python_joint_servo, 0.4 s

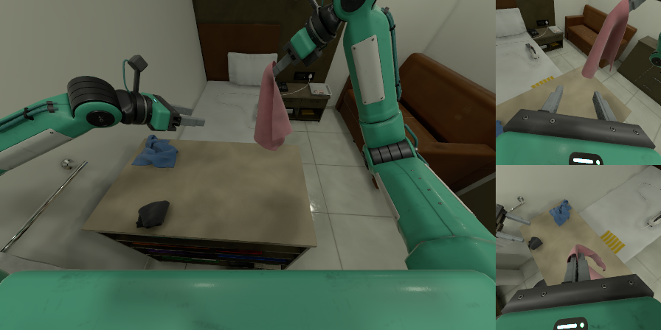R joints 72 20 -29 101 73 -104 2, 628 -76 1319, 34 57 -75, 86 -52 0, 2. L joints 77 65 -63 131 76 -49 22, 543 156 1230, 57 -64 -52, -75 -66 0, 60. Torso joints 718. Base. Head 0 50. Camera 133 1 1505, 64 0 -77, 0 -100 0
right.servo_j([1.255, 0.352, -0.506, 1.755, 1.266, -1.808, 0.039])
right.gripper.move(0.002)
left.servo_j([1.339, 1.132, -1.103, 2.284, 1.328, -0.852, 0.380])
left.gripper.move(0.060)
torso.move(0.718)
base.move(0.000, 0.000, 0.000)
head.move(0.000, 0.872)

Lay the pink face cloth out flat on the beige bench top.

right.servo_j([1.311, 0.378, -0.558, 1.708, 1.362, -1.778, -0.006])
right.gripper.move(0.003)
left.servo_j([1.028, 1.250, -1.119, 2.363, 0.918, -0.442, 0.516])
